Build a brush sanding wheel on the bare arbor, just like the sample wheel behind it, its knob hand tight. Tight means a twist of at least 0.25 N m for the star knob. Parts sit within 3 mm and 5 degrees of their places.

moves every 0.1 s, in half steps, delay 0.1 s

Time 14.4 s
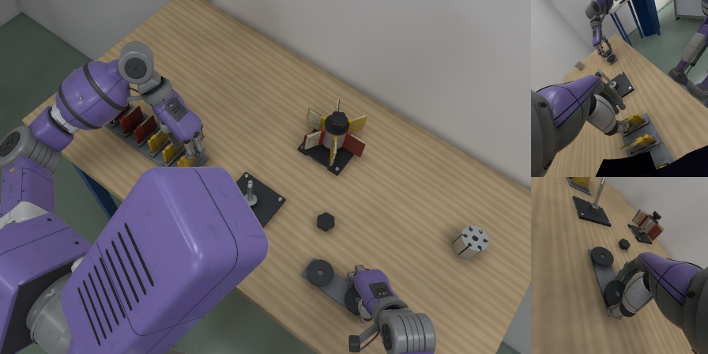C562 R557745312499600502487498599053t515512625i524580626m506580626r490540566e563695213 L464728391500600500420500560022t515472624i524434625m506435625r490460566e390709374

Rt500511498i499494499m500494498r500500497
R500496500t501516498i499493499m500492498
R499472501r500500497
R493448507t501516498i499491499m500490498r500500497
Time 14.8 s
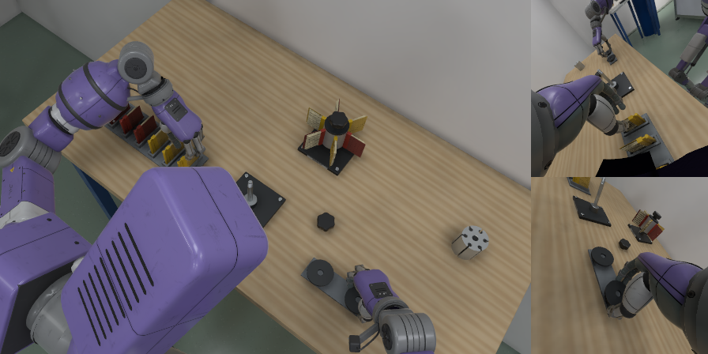C562 R557745312499600501487498599051t515513624i524579625m506580625r490540563e564695213 L464728391500600500420500560022t515472624i524434625m506435625r490460566e390709374

R469442529
R446452554r500501497e521532568
R427460574t501517498e524546601
R421466580499500499500r500501497e521544618
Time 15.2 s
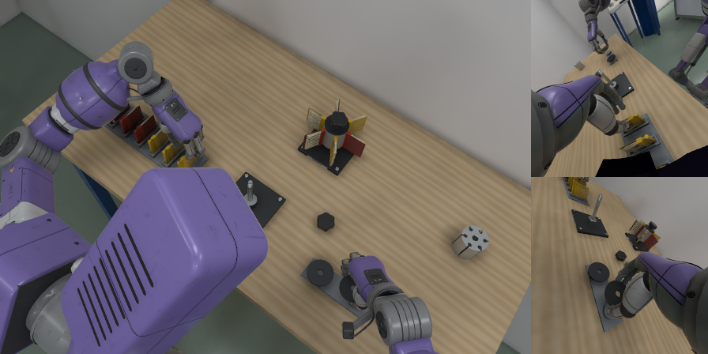C562 R550733319500600502487498599051t515513624i524578625m507579625r490541559e567700226 L464727391500600500420500560022t515472624i524434625m506435625r490460566e390709374

R419468580e513536628
R421466580
R420466578r500501499
R419466577
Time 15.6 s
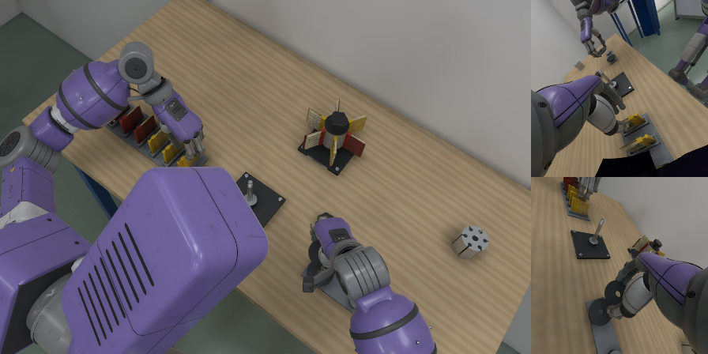C562 R533727336500600501487499599051t515513624i524578625m507579625r490541557e568706253 L464728391500600500420500561022t515472624i524434625m506435625r490460566e390709374

R421468577500500500500
R420468578
R419468580
R421468577500500500500
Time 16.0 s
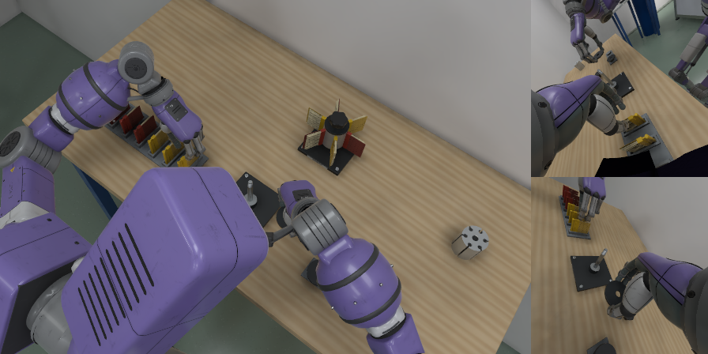C562 R517720352500600500487500599051t515513624i524578625m507579625r490542556e562704279 L464728391500600500420500560022t515472624i524434625m506435625r490460566e390709374

R426468573e452470595
R437476562e455472575
R458494543e468486547
R477514525e482504522
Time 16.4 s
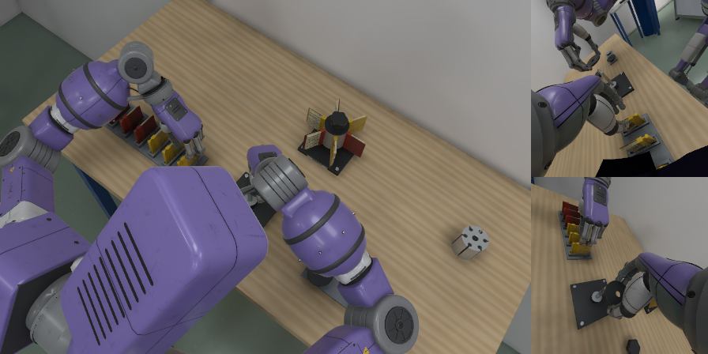C562 R502714366500600500487500599051t515513624i524578625m507579625r490542556e553699295 L464728391500600500420500560022t515472624i524434625m506435625r490460566e390709374

R491514508
R499506501
hold
hold
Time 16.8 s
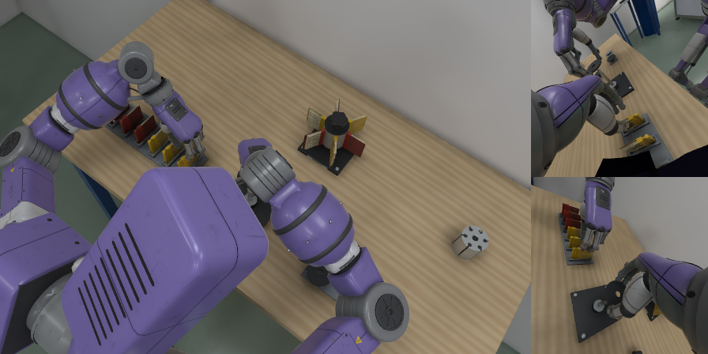C562 R501717368500600500487500599051t515513624i524578625m507579625r490542556e552700296 L464727391500600500420500560022t515472624i524434625m506435625r490460566e390709374

R500508500
R499516501500500497500
R497518500
R496518498501500499500
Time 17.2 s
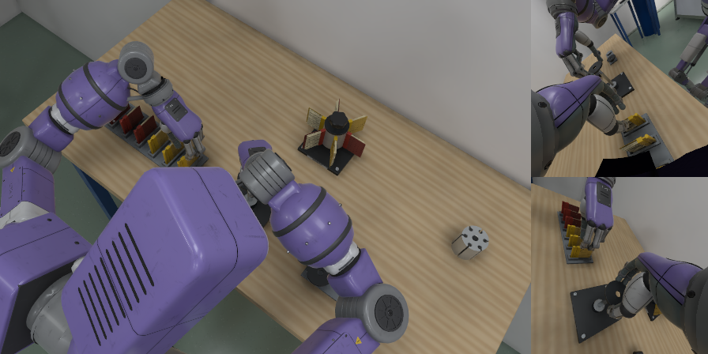C562 R500719368501600500487500599051t515513624i524578625m507579625r490542556e552702295 L464728391500600500420500560022t515472624i524434625m506435625r490460566e390709374

R499518499
R500522500
R501534501
R501548501
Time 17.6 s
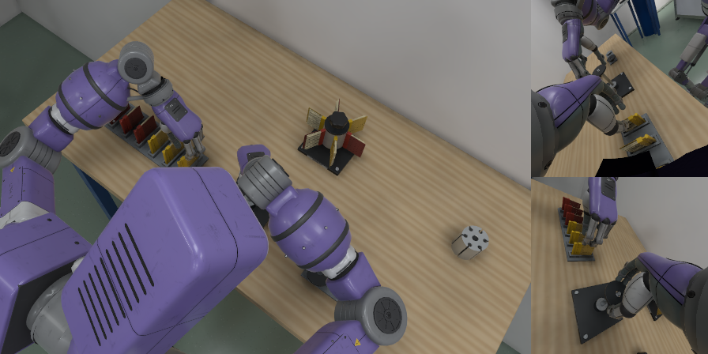C562 R500724368501600501487499599051t515513624i524578625m507579625r490542556e552705294 L464728391500600500420500560022t515472624i524434625m506435625r490460566e390709374

R500554500
R499558501t500511498i500493499m500492499r500501499
R500556503t499503500i500496500m500496501
R501552501t499487502i501507501m500507502r500498507
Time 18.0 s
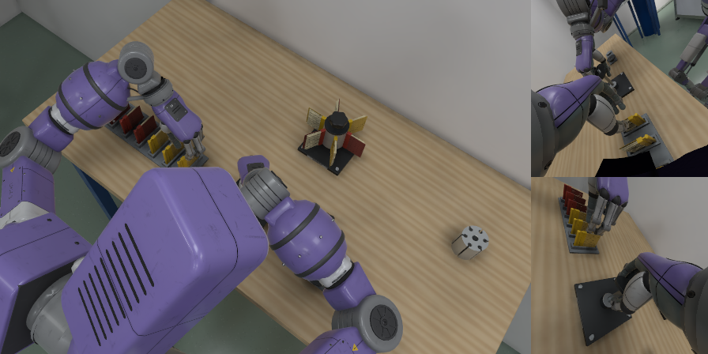C562 R500735369501600502487499599024t516529622i523568624m506568623r490543555e552711291 L464728391500600500420500560022t515472624i524434625m506435625r490460566e390709374

R501544499t498484503m500509502
R497548497t498489502i501505501m500505501r500498509 L500502503
Rt499490500i500506500m500506500r500499509
Rt499488499i500510500m500510500r500499509
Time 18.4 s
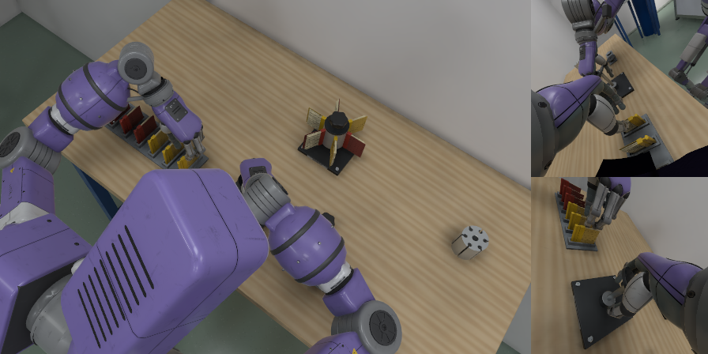C562 R502737369503600504488496599051t515510625i524576625m507576625r490542558e552713290 L464727391500600500420500561022t515472624i524434625m506435625r490460566e390709374

Rt500485498i500513500m500514500r500499510
Rt500488498i500511500r501500508
Ri500507500r501500509
R489512497t500499500i500504500
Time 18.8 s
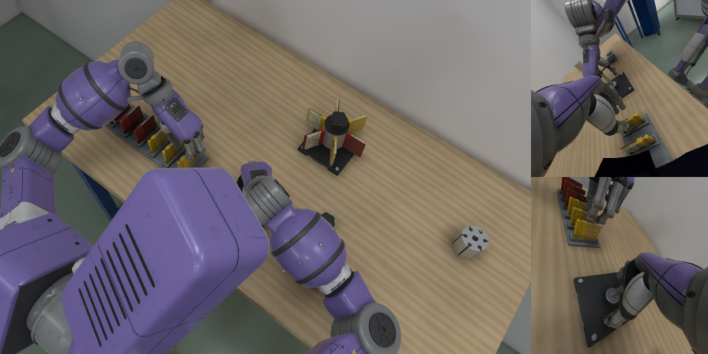C562 R502740369500600502487498599080t514495623i524591625m507590625r489541566e552714289 L464727391500600500420500560022t515472624i524434625m506435625r490460566e390709374

R489508497t501507502i500497500m500497500r501500501
R493474498t501513502i500494500m500496500r500500495e501478513
R499438499t501513502r500500495
R500408500t500511501i500496501m500497500
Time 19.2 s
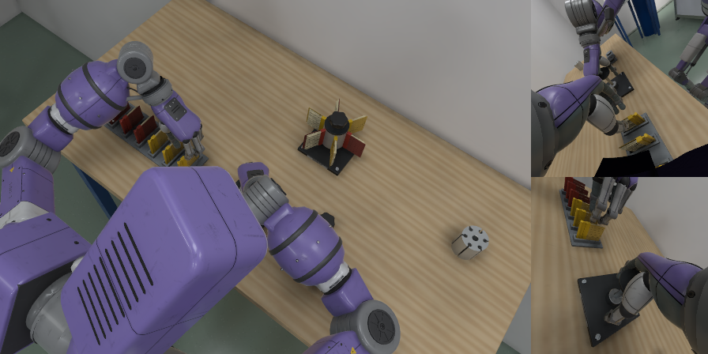C562 R500738368500600499487501599065t515506625i524587625m507586625r490541577e552712291 L464728392500600500420500560022t515472624i524434625m506435625r490460566e390709374

R506382500503500497500t500496499i500505500m500505500r500498491
R531374495506502495500t499489499i500510500m500510500r501497480
R497504494501500499500t500497499i500501499m500502500r501496461
Rt500502500m500497500r500502477
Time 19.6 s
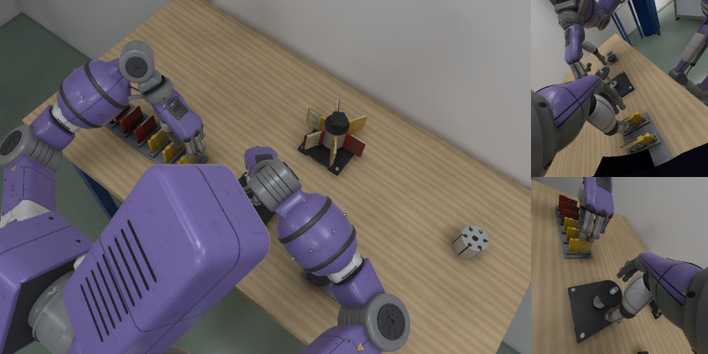C562 R503724368499600502487498599076t515502624i524592626m507593625r490540568e554706292 L464727391501600500420500561022t515472624i524434625m506435625r490460566e390709374

Ri500495500r500501497
R501504501r500499501
hold
R500496497t500498500i500502500m500502500r500500501
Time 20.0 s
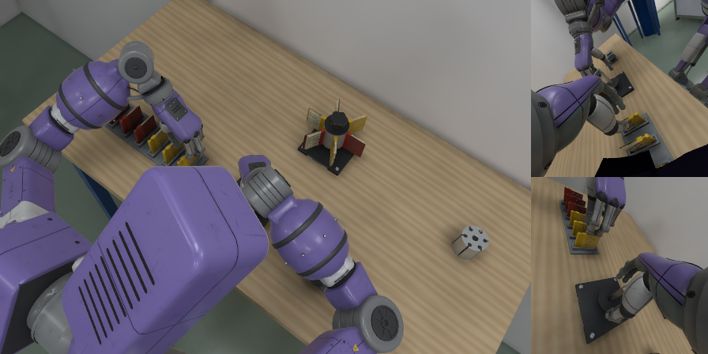C562 R500732367499600499487501599067t515506625i524588625m507588625r490540565e552710292 L464728391500600500420500560022t515472624i524434625m506435625r490460566e390709374

R500472500
R504446502
R518426499
R538430494t500496500i500504500m500504500e518454496
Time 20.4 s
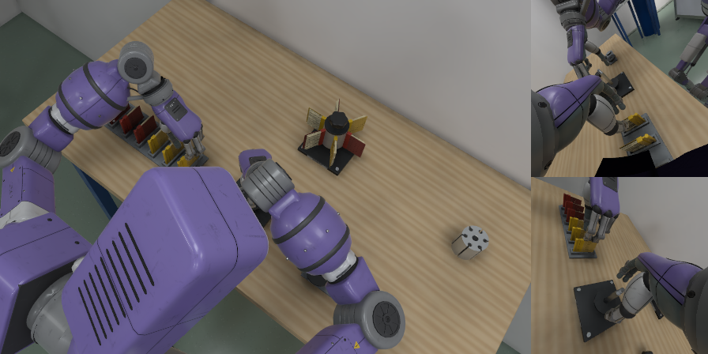C562 R502722367499600499487501599071t515504625i524590625m507590625r490541566e553705294 L464728391500600500420500560022t515472624i524434625m506435625r490460566e390709374

R570454486500504500500t500494500i500506500m500506500
R597484480500508500500
R607502476499508501500
R607508476499508499500
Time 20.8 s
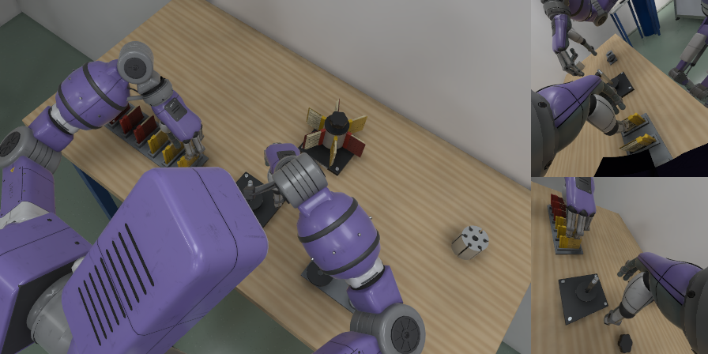C562 R519716364499600499491501600082t515498624i524595625m507596625r490541566e560701285 L464727391500600500420500560022t515472624i524434625m506435625r490460566e390709374

R607508476499508499500
R605508477500506500500
R608508478500506500500
R608510478500506500500
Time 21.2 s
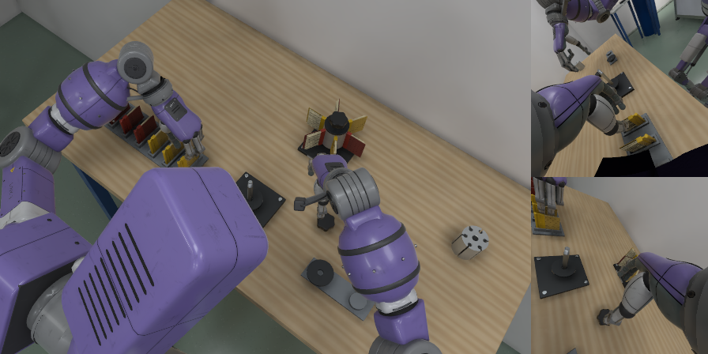C562 R542718359499600499495501600083t515498624i524595625m507596625r490541566e565702272 L464728391500600500420500560022t515472624i524434625m506435625r490460566e390709374

R605512477499508499500e517494451
R610510476500508497500
R607506473500506497500
R604504476500506500500
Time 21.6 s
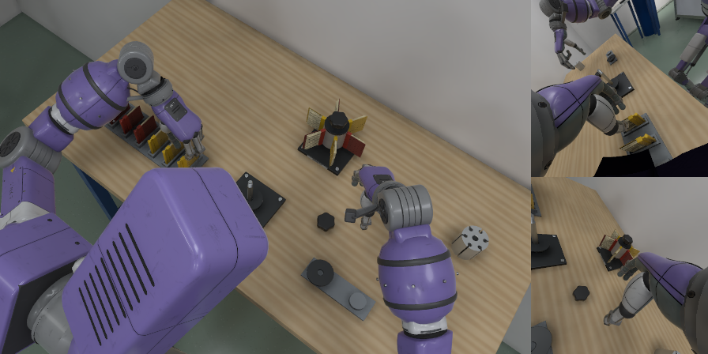C562 R564720354500600499500501600083t515498624i524595625m507596625r490541566e568701263 L464728391500600500420500560022t515472624i524434625m506435625r490460566e390709374

R604506479500508500500
R607506482500508500500
R607508482500506497500
R604508479500506497500
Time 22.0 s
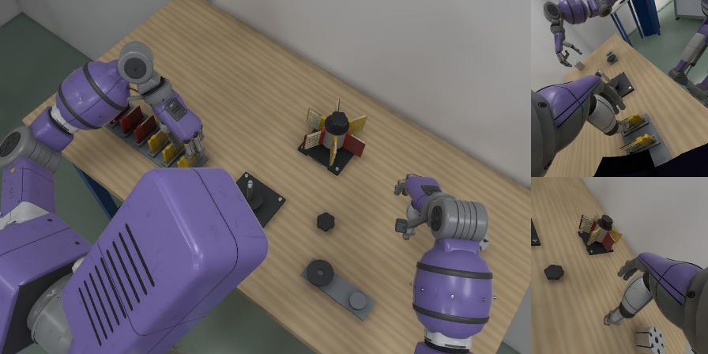C562 R586721350499600499505501600083t515498624i524595625m507596625r490541566e569700260 L464728391500600500420500560022t515472624i524434625m506435625r490460566e390709374

R605508475500508497500
R607508476501508499500
R607506479501506499500
R600506483499506499500
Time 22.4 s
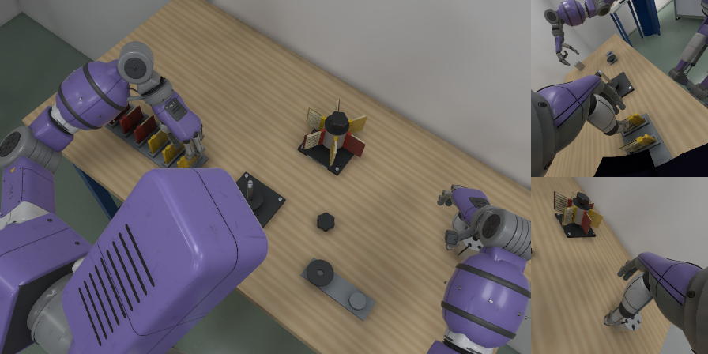C562 R608723345499600499510501600083t515498624i524595625m507596625r490541566e569697263 L464728391500600500420500560022t515472624i524434625m506435625r490460566e390709374

R581510484499506499500
R558516489500504497500
R536526494
R518532499500502497500
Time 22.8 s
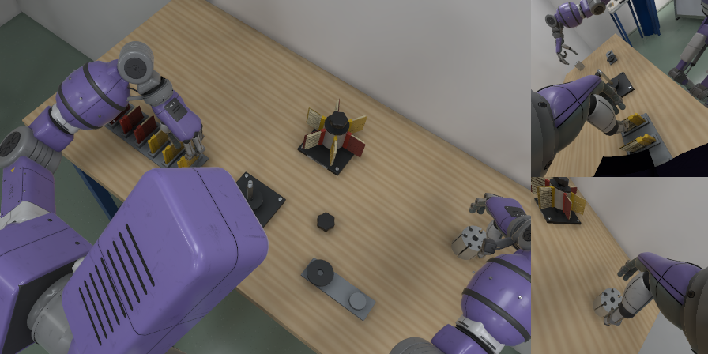C562 R621726342500600499512501599083t515498624i524595625m507596625r490541566e568692270 L464728391500600500420500560022t515472624i524434625m506435625r490460566e390709374

R506522500
hold
hold
hold
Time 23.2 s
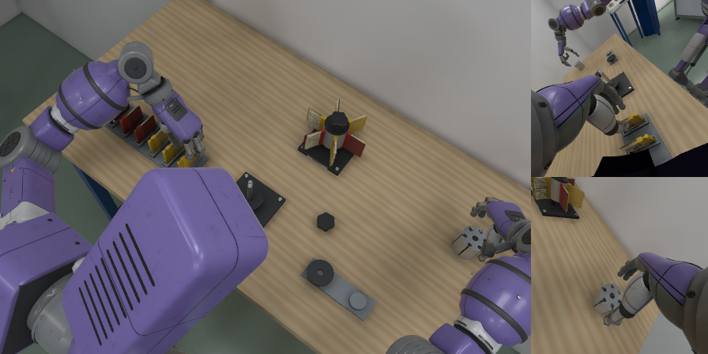C562 R622729342501600499513501599083t515498624i524595625m507596625r490541566e568694270 L464728391500600500420500560022t515472624i524434625m506435625r490460566e390709374

R501524501
R500548503501500501500
R499554501
R500542500
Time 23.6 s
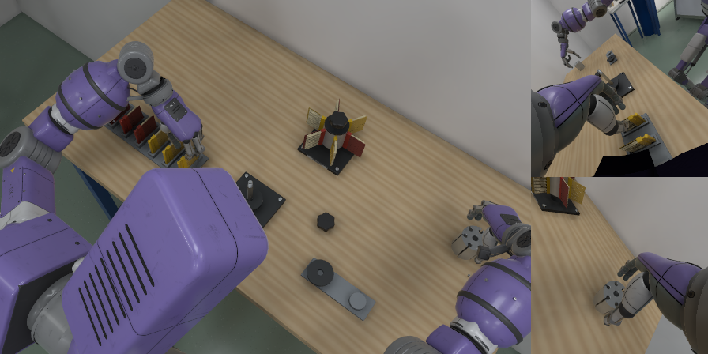C562 R622736342500600499513501599083t515498624i524595625m507596625r490541566e567697270 L464728391500600500420500560022t515472624i524434625m506435625r490460566e390709374

R501522499
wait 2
Rt500502500i500497500m500497500
R497502500t500508500i500492500m500492500
Rt500511500i500488500m500488500
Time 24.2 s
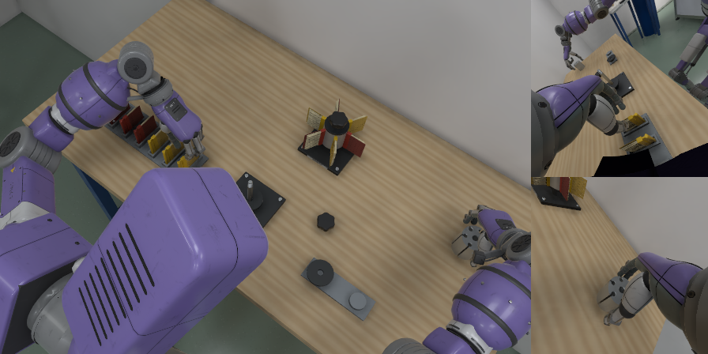C562 R622739342500600500513500599079t515499625i524593625m507594625r490541566e567699270 L464728391500600500420500560022t515472624i524434625m506435625r490460566e390709374

Rt500511500i500488500m500488500
Rt500511500i500490500m500489500
Rt500503500i500495500m500495500
Rt500503500i500501500m500501500
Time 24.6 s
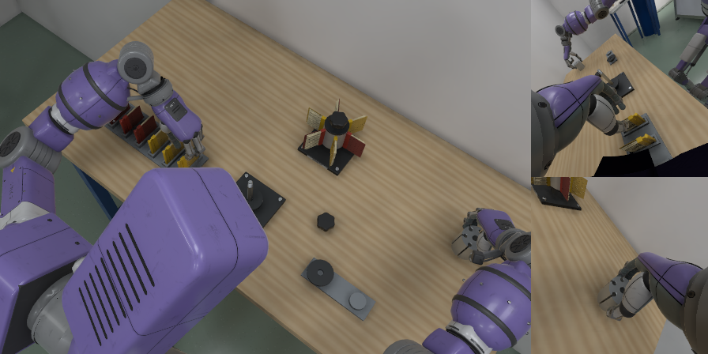C562 R622739342500600500513500599053t515512625i524580626m507580626r490541566e567699270 L464728391500600500420500560022t515472624i524434625m506435625r490460566e390709374

R500496500t500505499i499496499m500496499r500500499
R500474500t501517498i499490499m500490498r500500497e503482497
R494448503t502528494i499484498m499484496e504474493
R464442509503498500500t502525495i499488498m499487497r500500497e509492472
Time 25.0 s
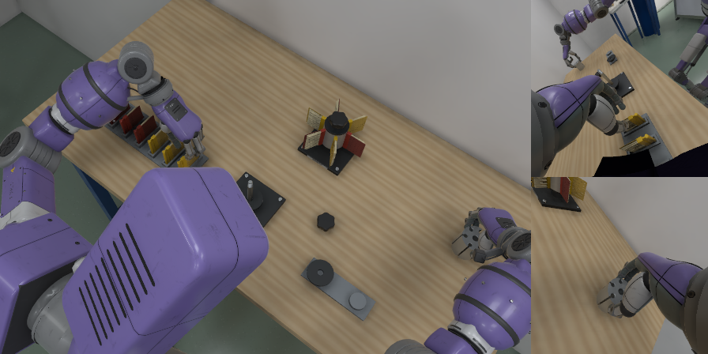C562 R621735342500600499513501599047t515515624i524576625m506578625r490541564e568696269 L464728391500600500420500560022t515472624i524434625m506435625r490460566e390709374

R429448518t501519497i499492499m500490498r500500497
R402464521500496500500t501515498i499494499m501492498r500500497
R392470525t500511498i499496499m501494498r500500497
R390474524t500508499i499497500m500495499r500501497
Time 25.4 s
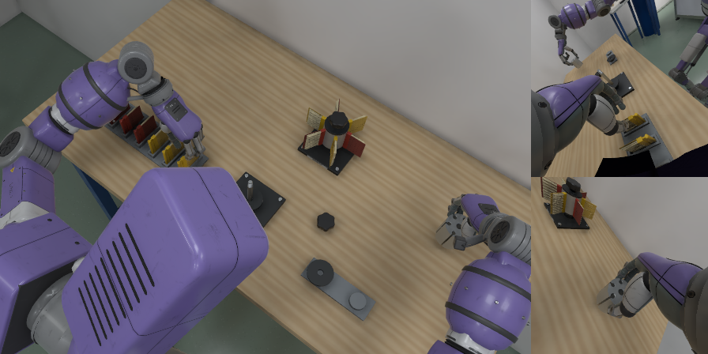C562 R604727346501600500511500599050t515513624i524578625m506580626r490541560e569700261 L464728391500600500420500560022t515472624i524434625m506435625r490460566e390709374

R388472521501496501500t500508499i499497500m500495499
R390472521t500512499i499495500m500494499r500501497e502502493
R393472521500496503500t500514498i499494499m501492498e500498503
R392472525500496503500t500515498i499493499r500501498e498496516
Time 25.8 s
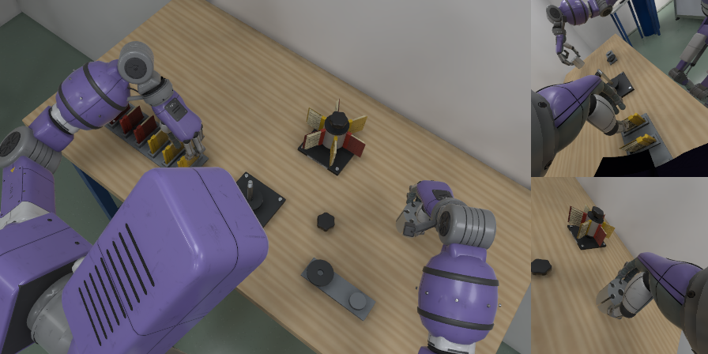C562 R581721351501600500509500600052t515513624i524578626m506580626r490542557e569701259 L464728391500600500420500560022t515472624i524434625m506435625r490460566e390709374

R390474527
R389474525500496500500t501515498m500492498
R390472524500496500500
R392472522500496500500
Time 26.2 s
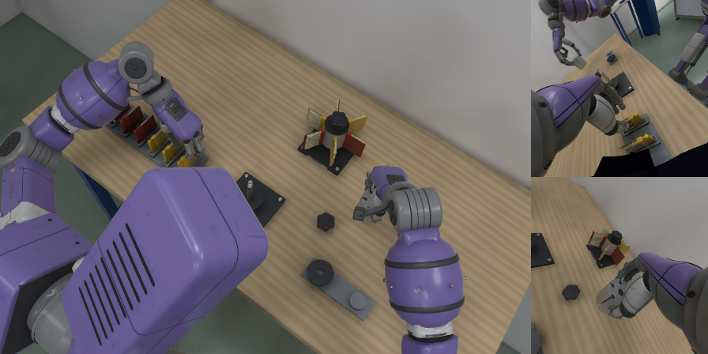C562 R558716356501600500507500600051t515513624i524578625m506580626r490543556e568700265 L464728391500600500420500561022t515472624i524434625m506435625r490460566e390709374

R392476522499496501500
R395476523
R392476522501496501500
R389476522501496501500e476484562
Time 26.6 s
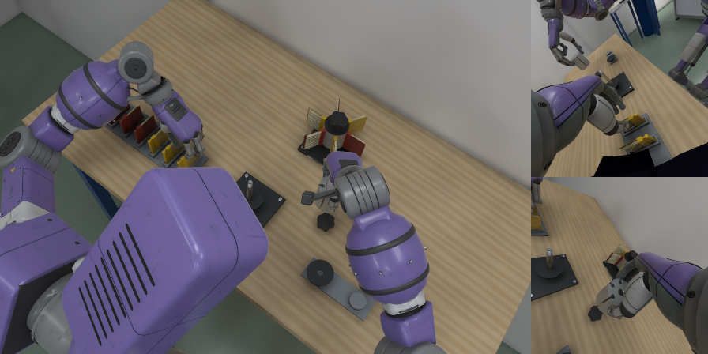C562 R536712361500600500504500600051t515513624i524578625m506580626r490543556e564699277 L464728391500600500420500560022t515472624i524434625m506435625r490460566e390709374

R392476520500496500500e473482561
R392474520500496500500e466478568
R393474521500496500500e461480567
R400476523e456478567
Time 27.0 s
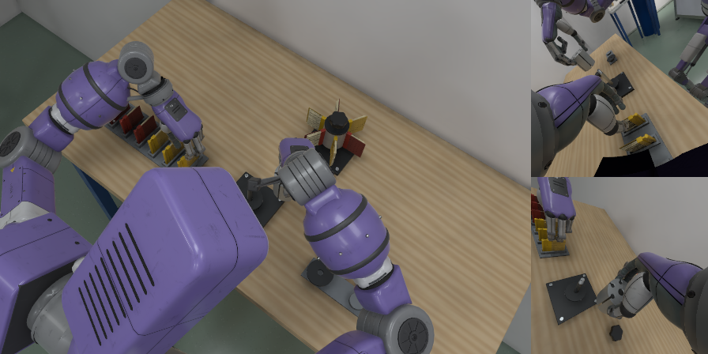C562 R514707365500600500502500600051t515513624i524578625m506580626r490543556e557695291 L464728391500600500420500561022t515472624i524434625m506435625r490460566e390709374

R416480522500498500500e457482557
R444498514500498500500e474494533
R469514505
R490514501
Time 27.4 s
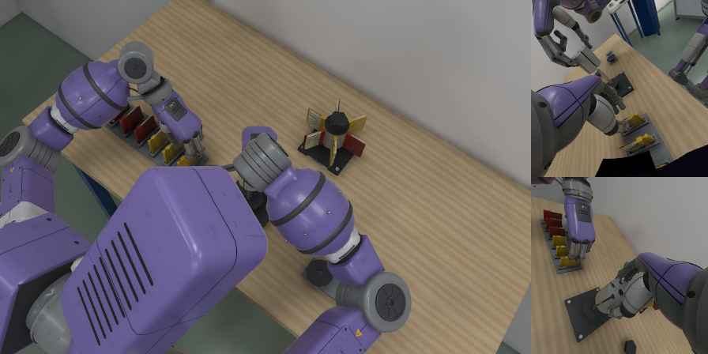C562 R501707368500600500501500600051t515513624i524578625m506580626r490543556e551693299 L464728391500600500420500560022t515472624i524434625m506435625r490460566e390709374

R497506500
hold
hold
R499502499501500499500 L503518503
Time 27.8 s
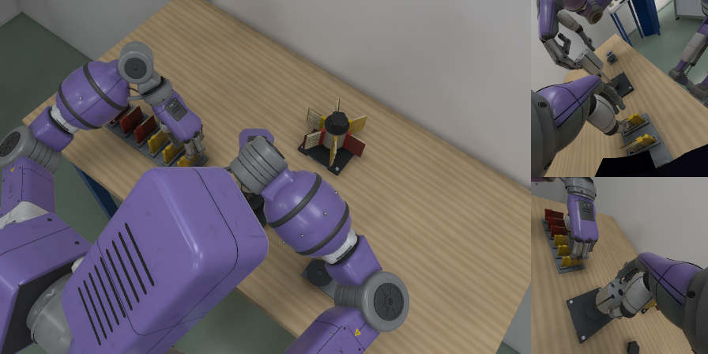C562 R500708368500600500501500600051t515513624i524578625m506580626r490543556e551694299 L464728391500600500420500560022t515472624i524434625m506435625r490460566e390709374

R497508497500500497500 L505536509
R497514497500500497500 L504548507
R497518497 L503548503
R499530499 L501540499
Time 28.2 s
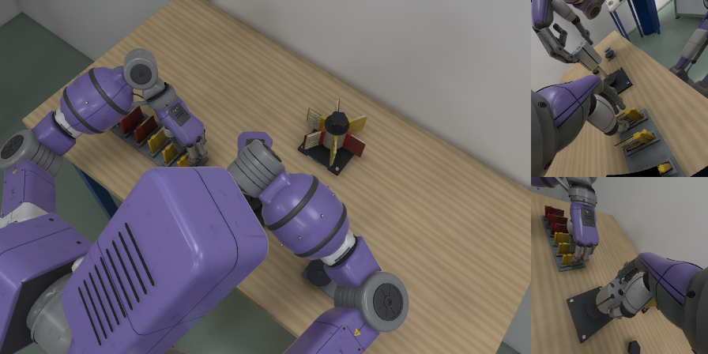C562 R500711368502600501501499600051t515513624i524578625m506580626r490543556e551695299 L465736393500600500420500561022t515472624i524434625m506435625r490460566e390712373

R499542499 L500528500
R500550497 L500514500
R500550497
R500548497i498493499m501491498
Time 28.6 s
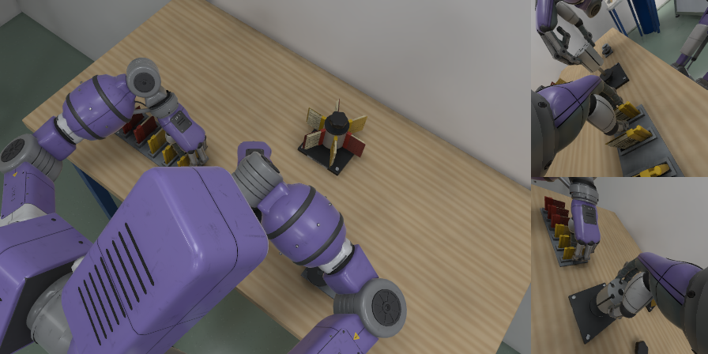C562 R500720368502600501501499600051t515513624i524579625m506580626r490543556e551701296 L465740393500600500420500561022t515472624i524434625m506435625r490460566e389713372

R499546499
R499536499
R499526499t501511499i498494499m500493498
Rt500504500i500498500m500498500
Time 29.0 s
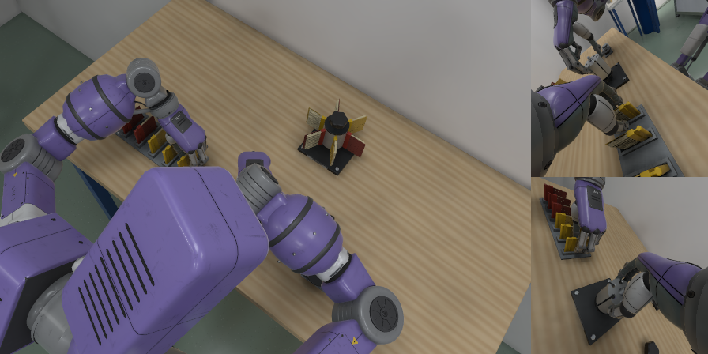C562 R500728368502600501501499600051t515513624i524579625m506581626r490543556e551706294 L465740393500600500420500560022t515472624i524434625m506435625r490460566e389713372

Rt500499500i500501500m500501500
R501498499t500497500i501502500m500502500
Rt500497500i500502500m500502500
R500498500t500497500i500502500m500502500
Rt500495500i500506500m500505500r500499502
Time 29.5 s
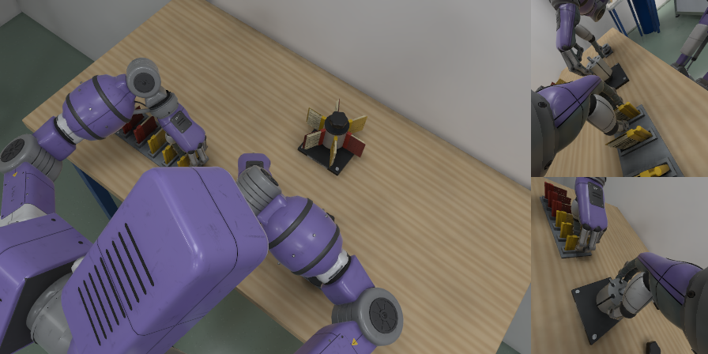C562 R500728367502600501501499600057t515511624i524582625m506584626r490543556e551706294 L465740393500600500420500560022t515472624i524434625m506435625r490460566e389713372

Rt500490500i500511500m500510500r500499505
Rt500488500i500513500m500511500r500499505
Rr500499506
Rr500499505
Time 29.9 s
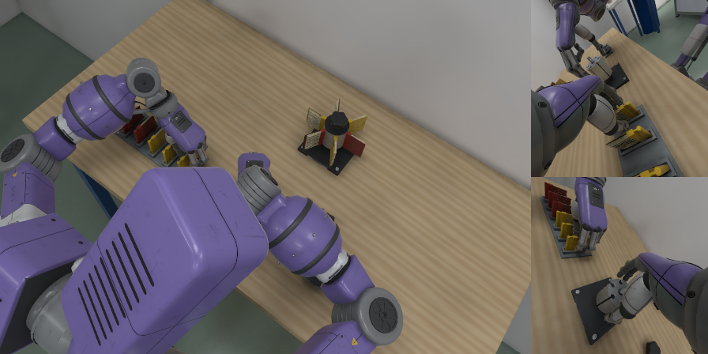C562 R500728368502600501501499600081t515499624i524595625m506595626r490541562e551706294 L465740393500600500420500560022t515472624i524434625m506435625r490460566e389713372

Rr500499504
R500486500 L499502499500502500500t500495500i500505500m500505500
R500462500r500500501e503474509 L499502499499502501500
R509444492500498500500t500505500i500495500m500496500r500500501e511462503 L499502499t500495500i500506500m500505500
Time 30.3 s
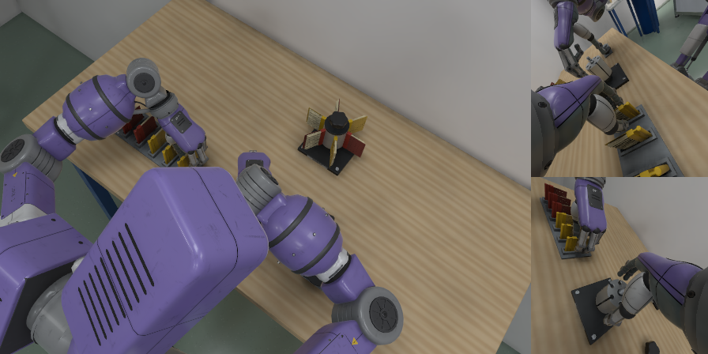C562 R500725368502600501500499600084t515497624i524596625m506596626r490540565e552704295 L464740392500600500421500561015t515468624i524438626m506439626r490460566e389713372

R525440474500492500500t500505501i499498501m500498500r499500500 Lt500496500i500506500m500505500
R542452452500486500500t500502500i500499500r500500501 Lt500496500i500506500m500505500
R557472435500482500500t500502500i500499500m500500499 L501500499t500496500i500506500m500505500
R567490425499480501500t500506501i500496500m500497500r500500499 L501500499t500495500i500506500m500505500
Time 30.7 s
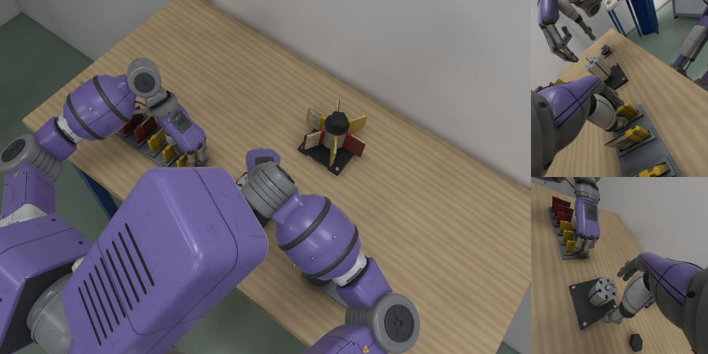C562 R508715359502600501492499600077t515501625i524593626m506593625r490540566e559700287 L464740392500600499421500561005t515465625i524444626m506444626r490460566e389714372

R570498423500480503500t500501500i500498500m500498500r500500499 L500498500t500497499i499502499m500501499
R573498426500480503500t500503500m500498500 L499486499t500492497i498504498m500503498r500500498
R573494428499478501500t500498499r500500501 L499470499t501487495i498505497m500505497r500500497
R574494427499478501500t500501500i500499500m500498500r500500501 L501448499t501487495i499507497m500506497r500500497
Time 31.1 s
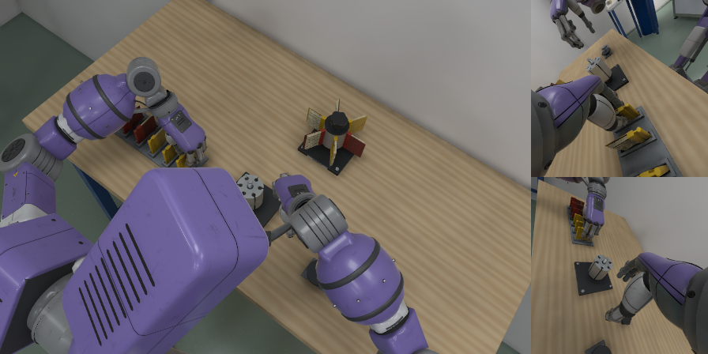C562 R522714343500600502477498597071t515505625i524591626m506591625r490540566e567702266 L464737392500600499421500561003t515463624i524445626m506445625r490460565e389713373

R571496424500478500500t500498500i500500499m500501500 L510428496t502487496i499508497m500507497r500500497
R566498427500480500500m500501500 L529422487506502497500r500500497
R555498439499484501500i500501500e505486418 L556438472512502492500r500500497
R539498460499490501500 L579452464516500488500r500500497
